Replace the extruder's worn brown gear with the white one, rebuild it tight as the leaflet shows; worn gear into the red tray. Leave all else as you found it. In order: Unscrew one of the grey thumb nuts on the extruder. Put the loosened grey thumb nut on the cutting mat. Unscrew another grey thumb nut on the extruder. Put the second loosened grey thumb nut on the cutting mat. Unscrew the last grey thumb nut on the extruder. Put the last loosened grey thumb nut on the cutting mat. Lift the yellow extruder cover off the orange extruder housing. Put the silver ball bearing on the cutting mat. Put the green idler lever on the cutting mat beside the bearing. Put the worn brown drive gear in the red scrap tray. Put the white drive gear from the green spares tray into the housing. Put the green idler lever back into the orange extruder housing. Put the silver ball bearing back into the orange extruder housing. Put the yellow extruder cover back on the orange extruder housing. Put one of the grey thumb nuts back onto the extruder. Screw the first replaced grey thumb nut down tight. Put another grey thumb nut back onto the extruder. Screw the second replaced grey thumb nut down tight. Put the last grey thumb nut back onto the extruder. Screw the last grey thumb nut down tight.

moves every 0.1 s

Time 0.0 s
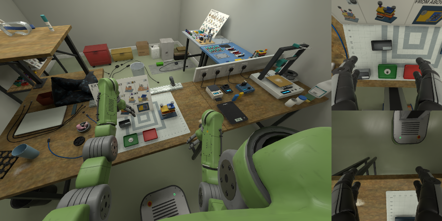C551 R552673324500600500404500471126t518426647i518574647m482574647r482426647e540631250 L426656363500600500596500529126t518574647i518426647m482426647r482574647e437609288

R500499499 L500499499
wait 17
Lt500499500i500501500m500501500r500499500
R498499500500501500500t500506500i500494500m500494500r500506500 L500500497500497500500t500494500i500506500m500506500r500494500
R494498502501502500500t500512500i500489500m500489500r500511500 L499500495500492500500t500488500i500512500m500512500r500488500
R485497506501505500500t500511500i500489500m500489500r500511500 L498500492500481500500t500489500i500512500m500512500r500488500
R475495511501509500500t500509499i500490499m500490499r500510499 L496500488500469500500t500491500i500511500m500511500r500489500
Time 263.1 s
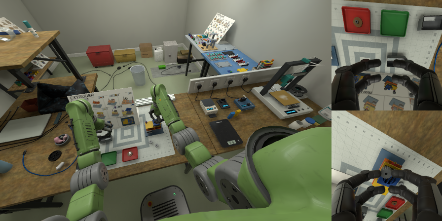C551 R481672366489599492557500418019t519482630i518517630m482511628r482489628e520621301 L401664334503600501404504473022t518519631i518481631m482481631r482519631e429623265

R496500507500561501500
R498500507500561500500
R500500508500561500500
R502500508500562501500
R505500507500562501500
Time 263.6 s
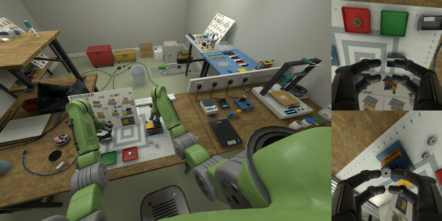C551 R481672370487599506452499413018t519482630i518516630m482511628r482489628e521628298 L401665334504600501404504473022t518519631i518481631m482481631r482519631e429623266

R507501506500562500500
R508501504501561500500
R509501502501561500500
R510501500500562500500
R510501498500562500500
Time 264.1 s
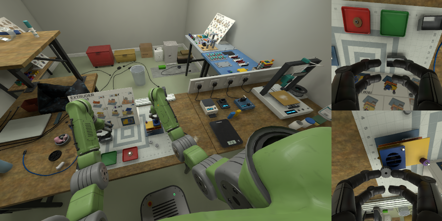C551 R485672373500599514400499506018t519482630i518516630m482511628r482489628e520630297 L401665334504600501404504473022t518519631i518481631m482481631r482519631e430623265

R509501496500561499500
R508501494500561499500
R507501493500562499500
R506501491500562500500
R504501490500561500500
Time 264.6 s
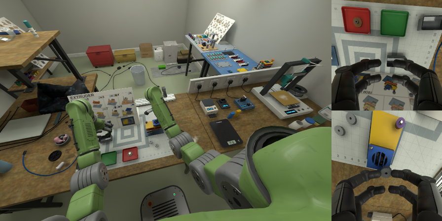C551 R488672370513599506462499592018t519482630i518516630m482511628r482489628e517629300 L401665334503600501404504473022t518519631i518481631m482481631r482519631e429623265

R502501490500561499500
R501501490499557499500
R500501493499537499500
R501501496500515500500
hold
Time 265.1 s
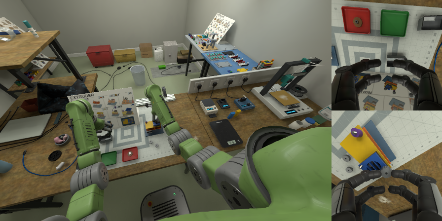C551 R489672367514599495537499593018t519483630i518516630m482511628r482489628e516627303 L401665334503600501404504473022t518519631i518481631m482481631r482519631e429623265

hold
R501501499499492499500t500502499i500496499
R502501500499483499500t500501500i500499500
R502501503500465500500t500499500i500501500m500501500r500499500
R501500505500448500500t500498500m500502500r500498500
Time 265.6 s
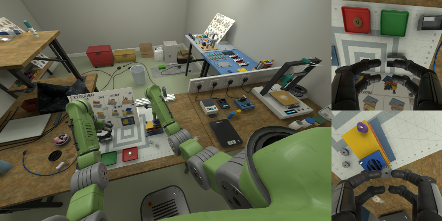C551 R489672368515599499514499599018t519483629i518517630m482511628r482489628e516628302 L401665334503600501404504473022t518519631i518481631m482481631r482519631e429623265

R500500507500439499500t500497500i500502500m500503500r500497500
R498499507500437499500t500497500i500502500m500503500r500497500
R496499506500437500500t500496500i500505500m500507501r500493501
R494499504500438500500t500498500i500504500m500508501r500493501e506500493
R494499503501438500500t500499501m500507502r500494502
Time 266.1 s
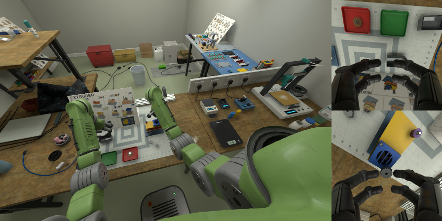C551 R487672372508599512417500556028t519478630i518522630m482517629r482482629e518630298 L401665334504600501404504473022t518519631i518481631m482481631r482519631e430623265

R493499502501439500500
R493499500500439500500r500498501
R493499499500439500500
R493499497500438500500m500501500
R494500494500438500500
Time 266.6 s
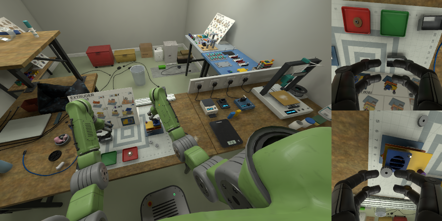C551 R482672372492599513414500449029t519478631i518522630m482521631r482479630e521629297 L401665334504600501404504473022t518519631i518481631m482481631r482519631e429623265

R495499493500439500500
R497499492500439500500
R498499491500439500500
R500499490500438501500
R502499491500438500500
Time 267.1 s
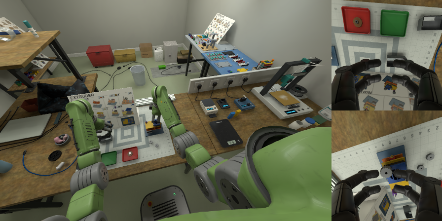C551 R480672368485599498507500400029t519478631i518522630m482522631r482479630e521625299 L401665334503600501404504473022t518519631i518481631m482481631r482519631e429623265

R504499492500438500500
R505499492500439500500
R506499493500439500500
R508500494500438500500e494478507
R509499496500438500500
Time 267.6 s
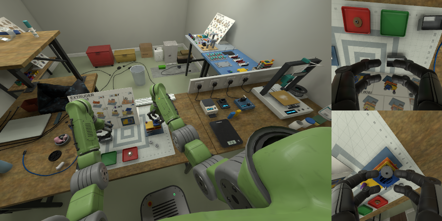C551 R483672364495599486593499463029t519478631i518522630m482522631r482479630e519616303 L401665334503600501404504473022t518519631i518481631m482481631r482519631e430623265

R509499498500439500500
R509499500500439500500
R508500502500438500500
R508500503500442500500
R505500501500463500500
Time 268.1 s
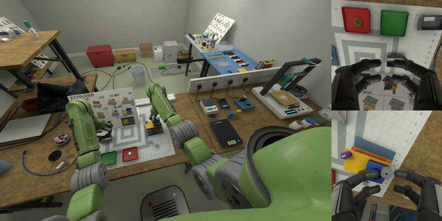C551 R488672365510599488575500566029t519478631i518522630m482522631r482479630e517608303 L401665334504600501404504473022t518519631i518481631m482481631r482519631e430623265

hold
R501499499
hold
Rt500503500i500498500m500497500r500502500
Rt500505500i500495500m500495500r500504500
Rr500504500
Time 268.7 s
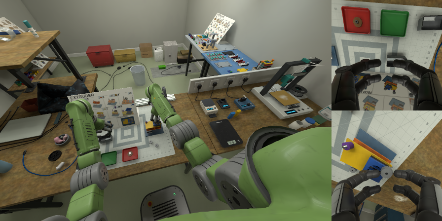C551 R488672365512599490567500575025t519480631i518521630m482520631r482480630e517607303 L401665334504600501404504473022t518519631i518481631m482481631r482519631e430623265

Rt500503500i500495500m500495500r500504500
Rt500498500i500500501m500496500r500504500
R501499499500501500500t500500499i500497499m500497499r500503499
R500499499500502500500t500503497i500493496m500494496r500505497
R500500498500507500500t500506497i500489494m500492495r500507495
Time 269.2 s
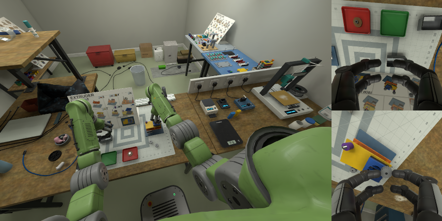C551 R488672365512599490568500574020t519482630i518518630m482514629r482486629e517607303 L401665334503600501404504473022t518519631i518481631m482481631r482519631e429623265

R499499497500514500500t500504498i500493496m500496497r500504497
R497499496500532500500t500506498i500491496m500496499r500504499
R494500495500550500500i500490497m500497500r500503500
R493500496500560500500t500506498i500489496r500504500
R492501498500562500500
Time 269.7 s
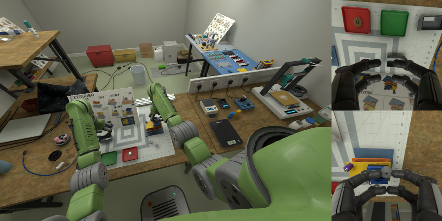C551 R485672364503599485599500516018t519483630i518517630m482507626r482492626e518611304 L401665334503600501404504473022t518519631i518481631m482481631r482519631e429623265

R492501499500562500500
R493501501500561500500
R494501503499561501500i500490496r500499500
R494501504499561501500t499504499i500491497m500501501r500499501
R496501505500562501500i500492497m500502501r500498501
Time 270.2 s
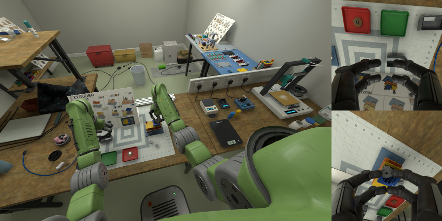C551 R481672366487599491558499418018t519484630i518517630m482507627r482492627e520620302 L401665334503600501404504473022t518519631i518481631m482481631r482519631e429623265

R497501506500562500500t500503499i500493497m500503501r500498501
R499501507500562500500t500502499i500494498m500503501r500497501
R500501507500561501500i500495498r500497501
R503501507500561501500r500498501
R504501506500561501500t500503498i500494497r500500501
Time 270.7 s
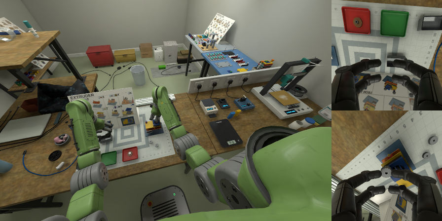C551 R481672370486599507452499412018t518483630i518517631m482510628r482489628e522628298 L401664334503600501404504473022t518519631i518481631m482481631r482519631e429623266

R506501505500562500500m500499500r500501500
R507501504500562500500t500504499i500494498
R508501502501562500500
R509501500501562500500t500504499
R509501498500561500500
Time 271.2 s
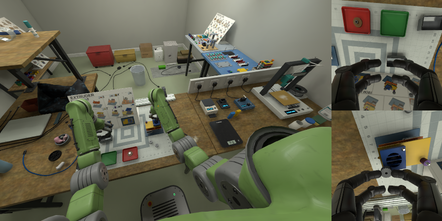C551 R485672373500599517400499505018t518483630i518516631m482509628r482490628e520630296 L401664334503600501404504473022t518519631i518481631m482481631r482519631e429623266

R509502497500562500500
R508502495500562499500
R507501493500562499500
R506501492500561499500
R504502491500561500500
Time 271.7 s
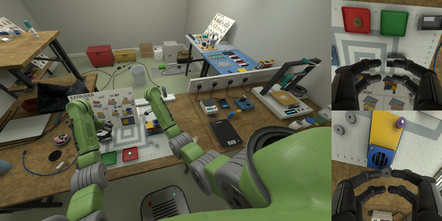C551 R489672370515599507461499592018t518483630i518516631m482509628r482490628e516628300 L401665334503600501404504473022t518519631i518481631m482481631r482519631e430623265

R502502490500562500500
R501501491500558499500i499494498
R500501494499537499500
Ri499494498
hold
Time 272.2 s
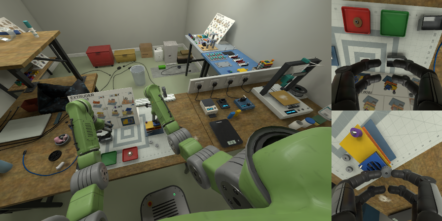C551 R489672367516599494537500593018t518483630i518516631m482509628r482490628e515626304 L401665334503600501404504473022t518519631i518481631m482481631r482519631e429623265

hold
R502501499500493500500t500502499i500497499
R502501500500484500500t500500499i500499500
R502501503500465500500t500499500i500501500m500501500r500499500
R501501505500449499500t500498500i500502500m500502500r500498500
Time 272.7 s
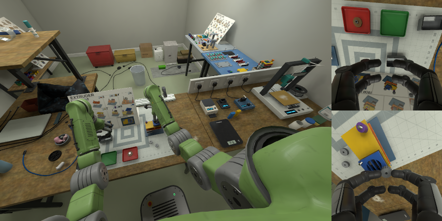C551 R489672368516599498514499599018t518482630i518517630m482509628r482490628e515627302 L401665334504600501404504473022t518519631i518481631m482481631r482519631e430623265

R500500506500440499500t500497500i500503500m500503500r500497500
R498499506500438500500t500497500i500503500m500504500r500496500
R497499506500439500500t500496500i500505500m500509501r500491501
R496499505500439500500t500498501i500503500m500509502r500492502
R494499503500439500500
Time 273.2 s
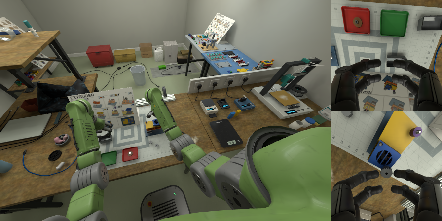C551 R487672372510599514418500557029t518478630i518522631m482518629r482482629e518630298 L401664334504600501404504473022t518519631i518481631m482481631r482519631e430623265

R493499502500440500500m500504501r500497501
R493499500500440500500m500502501e507497497
R493499498500440500500
R493499496500440500500
R494499495500440500500r500499500
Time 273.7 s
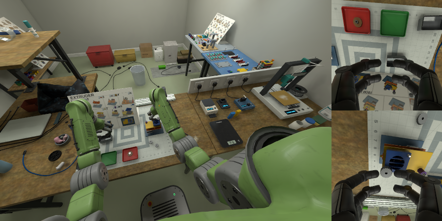C551 R482672372492599514412500453029t518478631i518522631m482522630r482479630e521629296 L401665334504600501404504473022t518519631i518481631m482481631r482519631e429623265

R495500494500440500500
R496499493500440500500
R498499492500439500500
R500499491500439500500
R501499491500440500500
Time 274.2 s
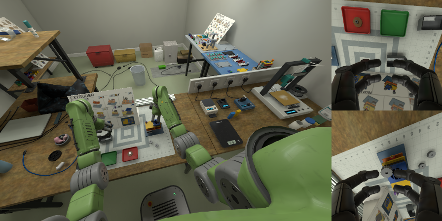C551 R480672368484599500501500400029t518478631i518522631m482522631r482478630e522625299 L401665334504600501404504473022t518519631i518481631m482481631r482519631e429623265

R503499491500440500500
R505499492500439500500
R506499493500439500500
R507499494500440500500
R508499495500440500500
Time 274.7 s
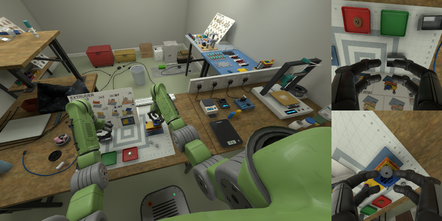C551 R483672364493599485589500455029t518478631i518522631m482522631r482478630e520616303 L401665334503600501404504473022t518519631i518481631m482481631r482519631e429623265

R509499497501439500500
R509500499501439500500
R508500501501440500500e494482501
R508499502500444500500
R505499501500464500500
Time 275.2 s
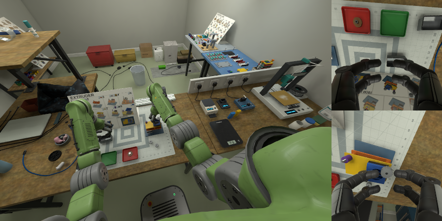C551 R487672364509599487582500558029t518478631i518522631m482522631r482478630e517608303 L401665334504600501404504473022t518519631i518481631m482481631r482519631e430623265

R502500500500486500500
hold
hold
Rt500503500i500497500m500497500r500502500
Rt500506500i500495500m500495500r500505500
Ri500495500m500495500
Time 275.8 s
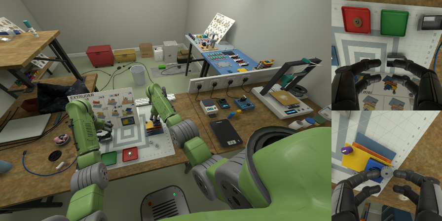C551 R488672365510599489574500567024t518480631i518520631m482519631r482480630e517607303 L401665334504600501404504473022t518519631i518481631m482481631r482519631e430623265

R501499499500501500500i500495500m500495500r500505500
Rt500498500i500499500m500499500r500502500
R501499499500502500500t500500498i500496497m500497498r500503498
R500500498500506500500t500502498i500495497m500496498r500503498
R499500497500514500500t500504498i500494497m500495498r500504498
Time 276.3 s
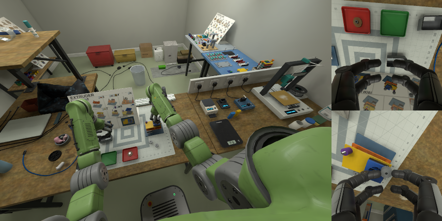C551 R487672365510599488577500564019t518482630i518517630m482514629r482485629e517607303 L401665334503600501404504473022t518519631i518481631m482481631r482519631e429623265

R496499496500533500500
R494500496500551500500i500494498
R493500497500560500500r500502500
R492500498500561500500i500493498m500499500
R492500500500561500500t500504499i500491497m500497499r500503499
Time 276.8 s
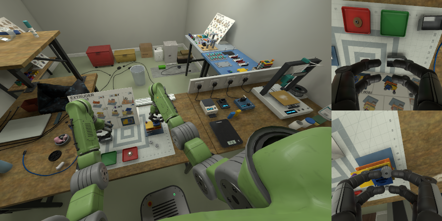C551 R484672364498599485599500483018t518483630i518517630m482511628r482488628e519613303 L401665334503600501404504473022t518519631i518481631m482481631r482519631e429623265

R493500502500562500500t500505499i500490497m500496499r500504499
R494500503500562500500t500506498i500489495m500496498
R495501505500562501500m500497498r500503498
R496501506500561501500m500498499r500502499
R498501507499561501500t500505497i500490495m500500501r500500501
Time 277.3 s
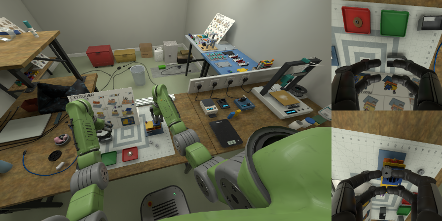C551 R480672367485599496528500404018t518483630i518517631m482507627r482492627e521623300 L401664334503600501404504473022t518519631i518481631m482481631r482519631e429623265

R500501507500562501500t500504498i500491496m500502501r500499501
R501501507500562500500t500503499i500493497m500503502r500497502
R503501507500562500500i500494497m500503501r500497501
R505501506500562500500t500502499i500495498m500503501r500496501
R506501505501561500500m500503501r500497501
